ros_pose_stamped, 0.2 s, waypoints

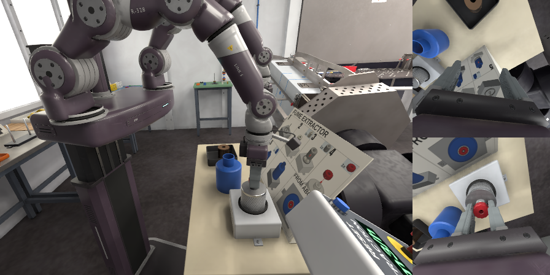R 492 -54 1002, -1 0 -100, 7 -100 0, 30. L 467 268 1093, 0 -1 -100, 48 88 -1, 82. Base. Camera 523 -534 1348, -31 86 -41, 95 32 -4
right_pose: {position: {x: 0.4915, y: -0.0545, z: 1.0018}, orientation: {x: 0.999, y: 0.036, z: -0.003, w: 0.002}}
right_gripper: {position: 0.0302}
left_pose: {position: {x: 0.4670, y: 0.2681, z: 1.0929}, orientation: {x: -0.247, y: -0.969, z: 0.004, w: 0.001}}
left_gripper: {position: 0.0821}
base: {forward: 0.0000, left: 0.0000, turn_left: 0.000}

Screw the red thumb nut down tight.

right_pose: {position: {x: 0.4912, y: -0.0543, z: 1.0011}, orientation: {x: 1.000, y: 0.019, z: -0.004, w: 0.002}}
right_gripper: {position: 0.0000}
left_pose: {position: {x: 0.4667, y: 0.2680, z: 1.0930}, orientation: {x: -0.245, y: -0.970, z: 0.002, w: 0.003}}
base: {forward: 0.0002, left: -0.0001, turn_left: 0.000}
